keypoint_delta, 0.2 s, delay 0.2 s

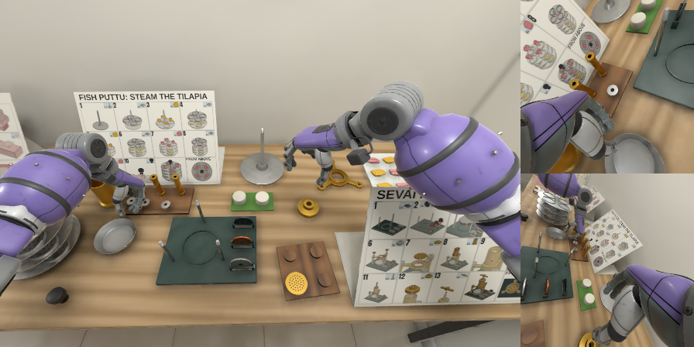R 102 386 352, 0 100 0, -76 0 64, 60, tips 15 10 124, 24 85 125, 7 85 125, -10 40 66. L -373 559 363, -25 86 -43, -43 -50 -75, 19, tips 15 -30 124, 24 -64 125, 6 -64 126, -10 -40 66. Base. Head 0 48. Camera 620, 0 74 67, 100 0 0

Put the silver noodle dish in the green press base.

R500500500497500503503500497i500500500r500500500 L494536488501503504497498497t500500500i500500500m500500500r500500499 B500500500 E500500
